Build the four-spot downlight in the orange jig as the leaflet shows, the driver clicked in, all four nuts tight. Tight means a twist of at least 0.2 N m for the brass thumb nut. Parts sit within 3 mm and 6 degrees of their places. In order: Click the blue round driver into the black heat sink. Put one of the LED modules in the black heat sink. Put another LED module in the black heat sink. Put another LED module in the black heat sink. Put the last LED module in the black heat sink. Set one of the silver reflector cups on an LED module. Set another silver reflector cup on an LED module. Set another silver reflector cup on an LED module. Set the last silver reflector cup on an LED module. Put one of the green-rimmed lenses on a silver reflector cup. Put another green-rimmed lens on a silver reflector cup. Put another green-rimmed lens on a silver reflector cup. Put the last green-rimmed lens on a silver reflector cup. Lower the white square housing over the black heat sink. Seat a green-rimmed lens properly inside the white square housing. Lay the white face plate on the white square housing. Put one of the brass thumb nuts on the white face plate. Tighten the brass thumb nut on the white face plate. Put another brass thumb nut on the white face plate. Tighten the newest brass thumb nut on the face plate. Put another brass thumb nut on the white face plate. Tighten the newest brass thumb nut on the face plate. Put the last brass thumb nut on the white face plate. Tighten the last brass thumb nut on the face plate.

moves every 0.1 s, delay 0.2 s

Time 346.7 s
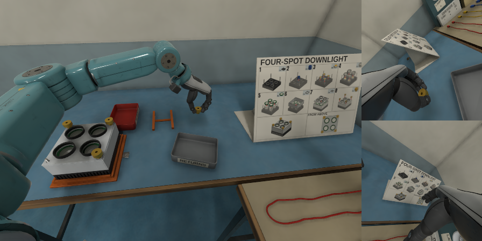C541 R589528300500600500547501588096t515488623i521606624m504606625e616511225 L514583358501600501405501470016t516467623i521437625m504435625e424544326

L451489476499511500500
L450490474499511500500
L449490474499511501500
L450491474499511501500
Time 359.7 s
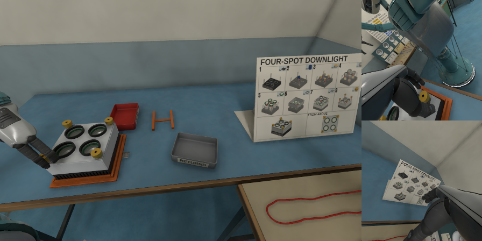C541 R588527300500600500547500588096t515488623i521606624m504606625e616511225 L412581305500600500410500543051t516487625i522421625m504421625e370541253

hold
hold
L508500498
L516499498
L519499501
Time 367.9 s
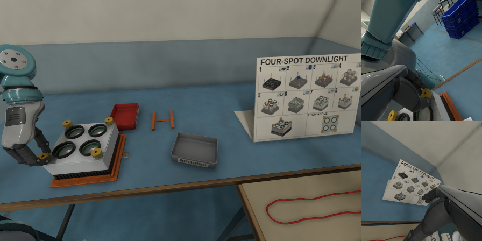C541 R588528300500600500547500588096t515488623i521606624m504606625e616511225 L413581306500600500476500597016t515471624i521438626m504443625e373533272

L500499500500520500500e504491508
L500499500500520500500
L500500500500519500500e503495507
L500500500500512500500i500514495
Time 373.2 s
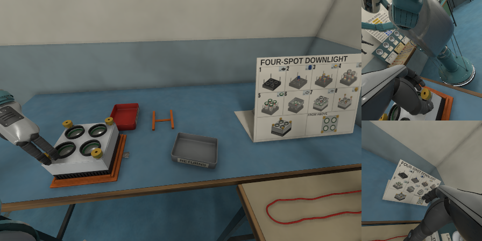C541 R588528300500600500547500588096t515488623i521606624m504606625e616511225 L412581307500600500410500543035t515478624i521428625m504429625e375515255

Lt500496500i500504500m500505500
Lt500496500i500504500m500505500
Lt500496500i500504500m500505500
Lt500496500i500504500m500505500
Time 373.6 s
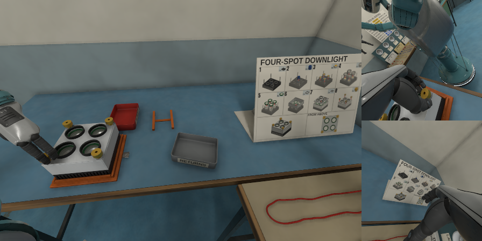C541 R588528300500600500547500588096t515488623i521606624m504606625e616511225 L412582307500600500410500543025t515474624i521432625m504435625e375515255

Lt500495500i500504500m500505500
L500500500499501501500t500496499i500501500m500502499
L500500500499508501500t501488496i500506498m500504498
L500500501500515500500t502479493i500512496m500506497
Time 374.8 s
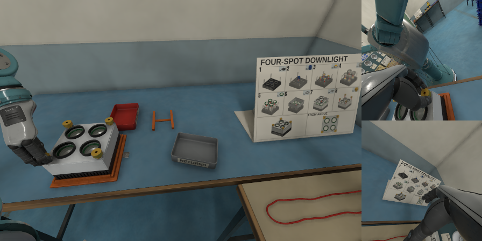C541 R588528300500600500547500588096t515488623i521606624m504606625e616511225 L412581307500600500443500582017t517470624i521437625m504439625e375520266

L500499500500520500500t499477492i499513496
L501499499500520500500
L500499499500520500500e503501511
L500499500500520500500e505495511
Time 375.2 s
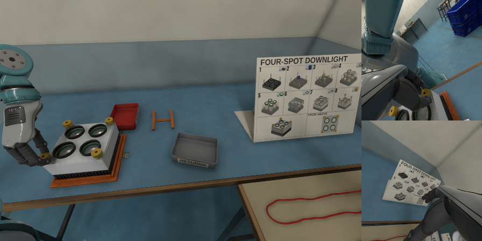C541 R588528300500600500547500588096t515488623i521606624m504606625e616511225 L412581307500600500472500596017t517470624i521436625m504439625e375524272

L500499499500520501500e506491510
L500499499500520501500e506489509
L499499500500520500500e507487508
L499499500500519500500t498479493i500515495e507487506
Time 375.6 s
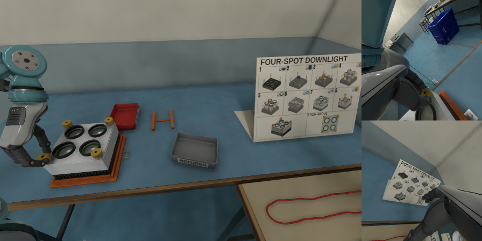C541 R588528300500600500547500588096t515488623i521606624m504606625e616511225 L412581307500600500501500600016t517469624i520436625m504440625e377521276

L499499500500512500500
hold
hold
hold
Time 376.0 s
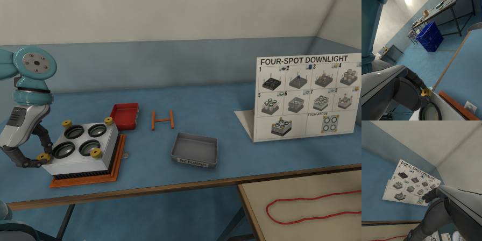C541 R588528300500600500547501588096t515488623i521606624m504606625e616511225 L412581307500600500519500598015t517468624i520435625m504441625e379517278

hold
L500500500500500500500
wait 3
L499500500t498487496i500509497m500503499
L498499500t500498500i500502500m500501500
Lt500501500i500499500m500499500
Lt500501500i500499500m500498500
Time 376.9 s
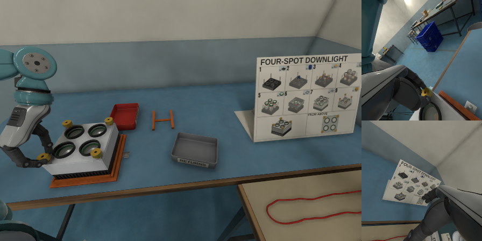C541 R588527300500600500547500588096t515488623i521606624m504606625e616511225 L413581307500600500518500598016t516469624i520435625m504441625e379517278

L499500500t500501500i500498500
L499500500t500502500i500497500m500498500
Lt500507500i500493500m500490500
Lt499512500i500491500m500485500
Lt499509500i501494500
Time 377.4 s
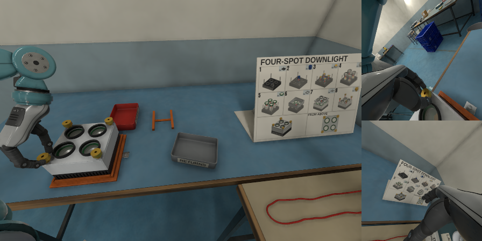C541 R588527300500600500547500588096t515488623i521606624m504606625e616511225 L412581307500600500519500598021t516472625i520432626m504438625e379517278

Lt499504500m500495500
hold
hold
hold
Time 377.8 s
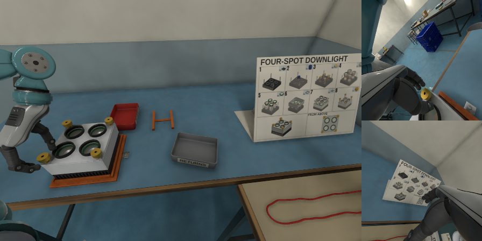C541 R588527300500600500547500588096t515488623i521606624m504606625e616511225 L412581307500600500519500598042t515482625i521425626m504425625e379517278

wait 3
L500499500
hold
L500500500500497501500
L500500500500489501500
L500500500500483500500
L500500500500480499500
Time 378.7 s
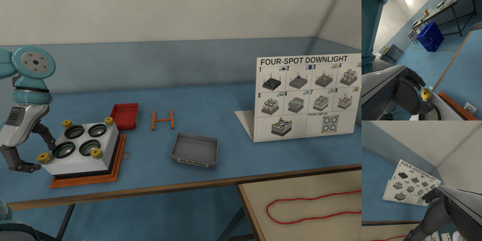C541 R588527300500600500547500588096t515488623i521606624m504606625e616511225 L412581307499600500515500599042t515482625i521425626m504425625e379517278

L500500500500480500500
L500499500500480500500
L500499500500480500500
L500500500500481500500
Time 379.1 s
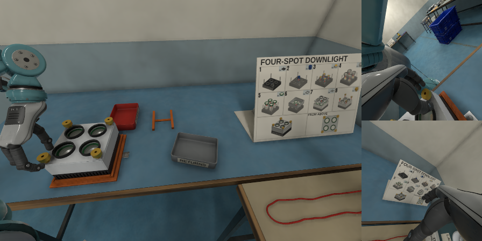C541 R588527300500600500547500588096t515488623i521606624m504606625e616511225 L412581307500600500487500599042t515482625i521425626m504425625e379515275

L499500500500481500500
L500500500500480500500
L500500500500480500500
L500500500500480500500
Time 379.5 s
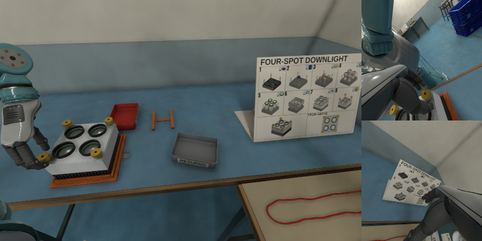C541 R588527300500600500547500588096t515488623i521606624m504606625e616511225 L412581307500600499459500591042t515482625i521425626m504425625e379512271

L500500500500480500500e502490489
L500500500500481500500
L499500500500481500500
L500500501501480500500
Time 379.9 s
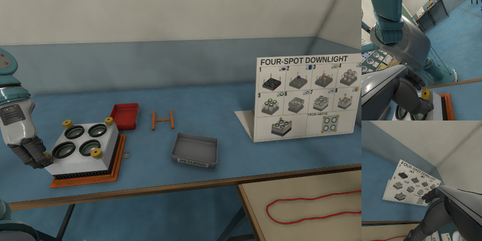C541 R588528300500600500547500588096t515488623i521606624m504606625e616511225 L412581307500600499434500575042t515482625i521425626m504425625e379509267

L500500501501480500500
L500499500500481500500e497504483
L500500500500484500500e493511484
L500501500500491500500
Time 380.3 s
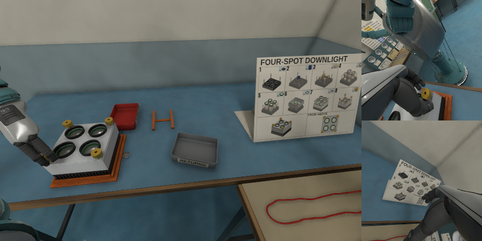C541 R588528300500600500547500588096t515488623i521606624m504606625e616511225 L412581307500600500415500553042t515482625i521425626m504425625e380506261

Le496507496
hold
hold
hold
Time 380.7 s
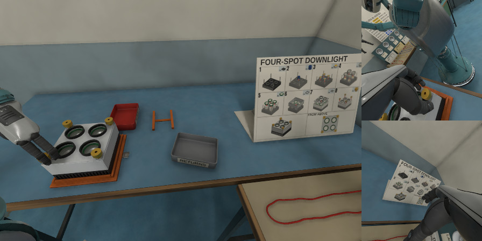C541 R588528300500600500547500588096t515488623i521606624m504606625e616511225 L412581307500600500410500543042t515482625i521425626m504425625e377510256

L500501500t500496500i500502500m500501500
Lt500493500i500506500m500505500
hold
Lt500494500i500506500m500505501
Lt500495500i500506500m500505501
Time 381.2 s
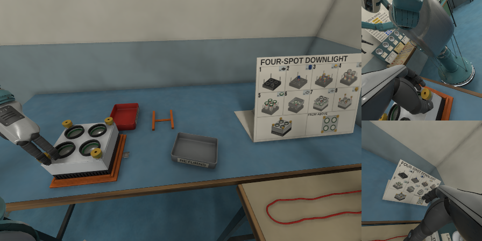C541 R588527300500600500547500588096t515488623i521606624m504606625e616511225 L412581307500600500410500543037t515478625i521427626m504426625e377510257

Lt500495500i500506500m500505500
Lt500495500i500506500m500506500
Lt500500499i500501499m500506499
Li500501499m500506499
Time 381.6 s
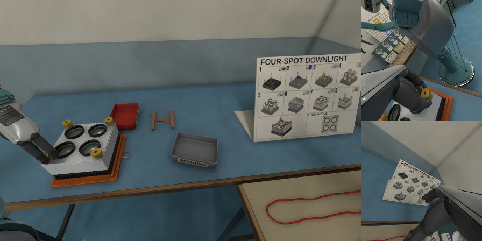C541 R588527300500600500547500588096t515488623i521606624m504606625e616511225 L412581307500600500410500544023t515472625i521434626m504433626e377510257

L500501500500501500500m500506499
L500500500500508500500m501500500
L500500500500515500500t501490498i499506498m500501499
L500500500500519500500t501483496i499510497m500503498
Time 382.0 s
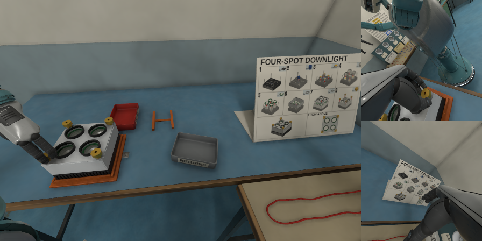C541 R588527300500600500547500588096t515488623i521606624m504606625e616511225 L412581307500600500410500544021t515473624i522435625m504439625e377510257

L500500500500520500500t501485496
L500500499500520500500t501485496i500510497m501505498
L500500499500520500500t500485495i500511497
L500500499500520500500
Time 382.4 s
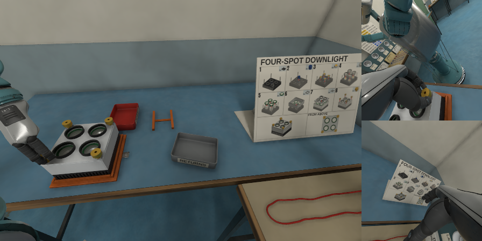C541 R588527300500600500547500588096t515488623i521606624m504606625e616511225 L412581307500600500426500568017t516470624i521435625m504440625e376514263

L500500499499520500500t500483494i499512496
L499500499499520500500t499481493i499514495m500505498
L499500499500520500500t498480493i499515495
L499500499500520500500
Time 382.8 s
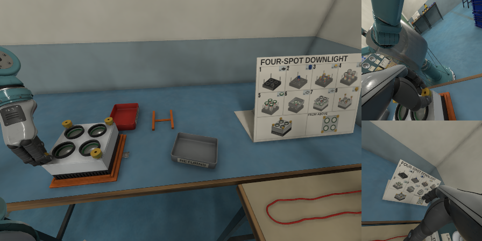C541 R588527300500600500547500588096t515488623i521606624m504606625e616511225 L412581307500600500449500586016t518469624i521436625m504441624e376518269

L499500499500519501500
L499500499500515501500
L499500499500510500500
L498500499500507500500
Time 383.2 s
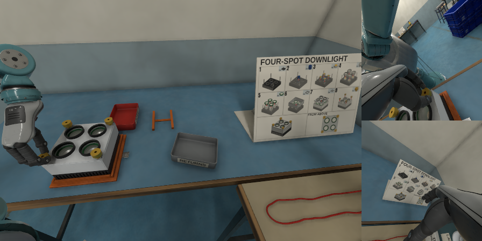C541 R588527300500600500547500588096t515488623i521606624m504606625e616511225 L412581307500600500471500596015t518469624i520436625m504442624e376520272

L498500499500507500500t496480493
L498500499500507501500
L498500499500507501500
L498500499500507500500t495480493e502497503
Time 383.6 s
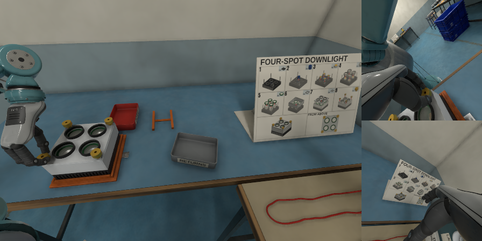C541 R588528300500600500547500588096t515488623i521606624m504606625e616511225 L412581307500600500483500599015t518469624i520435625m504442624e376521274

L498500500500507500500
L498500500500507500500e503495503
L498500499500508500500t494480493i501516495m501503499
L498500499500508501500e503494502
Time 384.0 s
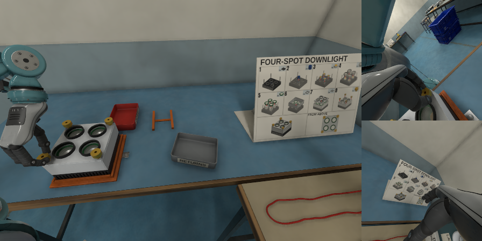C541 R588528300500600500547500588096t515488623i521606624m504606625e616511225 L412581307500600500492500600015t518469624i520435625m504442624e377521275

L498500499500507501500
L499500500500499500500e499502499
L500500500500496499500t493480493i499515495
hold
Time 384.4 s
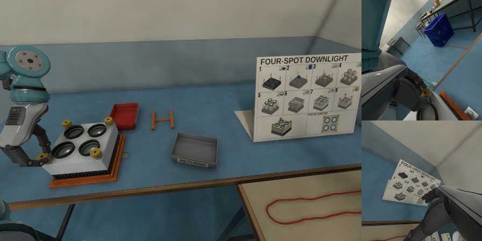C541 R588527300500600500547500588096t515488623i521606624m504606625e616511225 L412581307500600500502500600015t518469624i522435625m504442624e377519276

hold
hold
L500500500500505500500t496478492i498516494m500504498e502496502
L500500500500509500500t496477491i498517494m500505498e503493503
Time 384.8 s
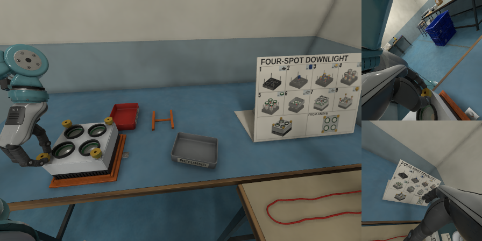C541 R588527300500600500547500588096t515488623i521606624m504606625e616511225 L412581307501600500498500600016t516469624i522436625m504441624e377520276

L500500500500511500500
L500500499500510500500t496477491i499518494
L500500499500507500500
hold
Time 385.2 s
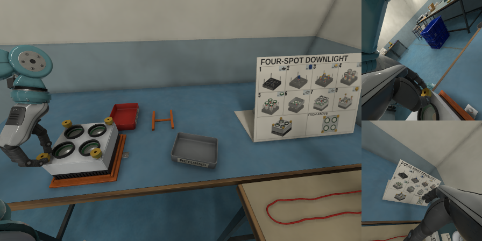C541 R588527300500600500547500588096t515488623i521606624m504606625e616511225 L412581307501600499510501600015t516469624i522435625m503442624e378519277

hold
Lt495482494i498513496m501503499
Lt498494499i499504499m500501500
Lt500501500i500499500m500499500
Lm500498500
Lt499501500i500498500m500497500
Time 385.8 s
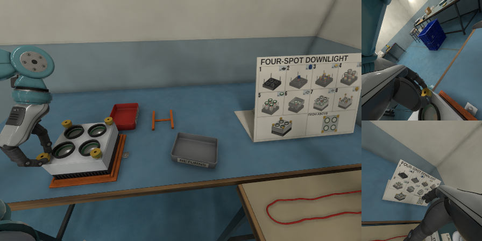C541 R588527300500600500547500588096t515488623i521606624m504606625e616511225 L412581307501600499514501599017t518470624i523435626m503442625e378519277

Lt499501500i500498500m500497500
Lt498505500i500494500m500492500
Lt498512500i500490500m501485500
Lt498511500i499493500
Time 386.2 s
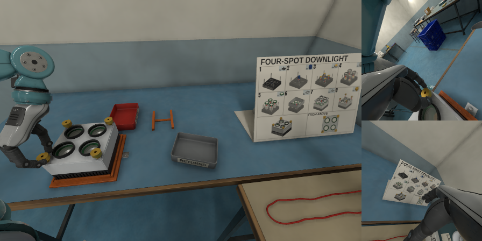C541 R588527300500600500547500588096t515488623i521606624m504606625e616511225 L412581306501600499514501599023t517473624i523432626m503437625e378519277

Lt499506500m501492501
Lt499501500
Li499500500
hold
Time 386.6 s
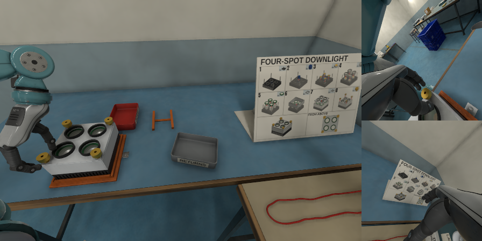C541 R588527300500600500547500588096t515488623i521606624m504606625e616511225 L412581307501600499514501599043t515482624i521425626m504424626e378519277

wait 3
L500499500
L499498500e501494498
L499496500e503490498
L500489500500496500500e504486496
L501481501500492500500e503487495
R500500500 L502478503500487500500e502490495
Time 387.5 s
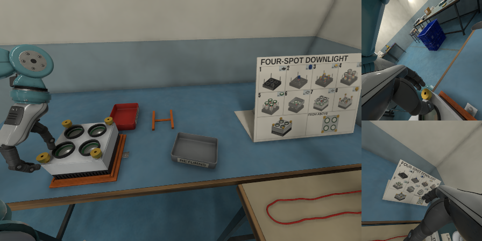C541 R588527300500600500547500588096t515488623i521606624m504606625e616511225 L412580306501600499514501599043t515482624i521425626m504424626e379515276

L503481505500483500500e502492496
L504483506500480500500
L504483507500480501500
L504483507500480501500
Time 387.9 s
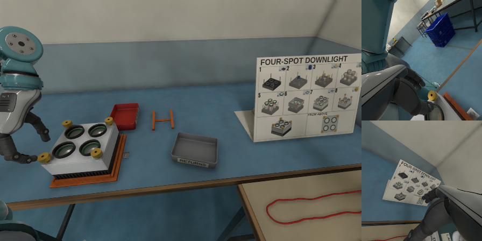C541 R588527300500600500547500588096t515488623i521606624m504606625e616511225 L413572308500600500497500600043t515482624i521425626m504424626e380512275

L504484507500480500500
L504484507500480500500
L504483507501480500500
L504484507501481500500
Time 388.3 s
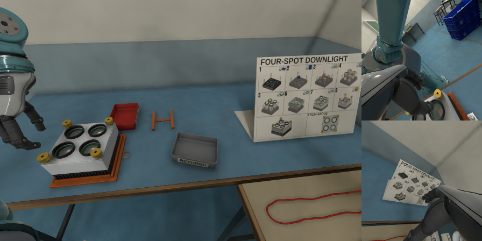C541 R588527300500600500547500588096t515488623i521606624m504606625e616511225 L415565311500600500467500595043t515482624i521425626m504424626e381509273

L503485507500481499500
L503485508500480499500
L504485509500480500500
L505485509500480500500
